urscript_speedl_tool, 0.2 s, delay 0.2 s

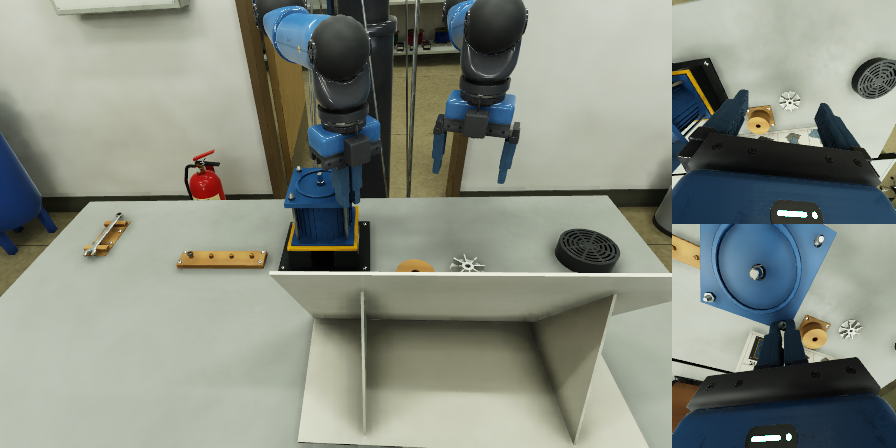R -3 362 520, 0 100 0, 88 0 48, 9. L 202 356 572, 0 100 0, 92 0 -38, 94. Camera 525, -4 63 78, 100 6 0

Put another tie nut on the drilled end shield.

speedl(in_tool([0.001, -0.008, 0.000, -0.01, 0.03, 0.93]), a=5) # right
rq_move(236) # right
speedl(in_tool([0.000, 0.000, 0.000, 0.00, 0.00, 0.00]), a=5) # left
rq_move(0) # left
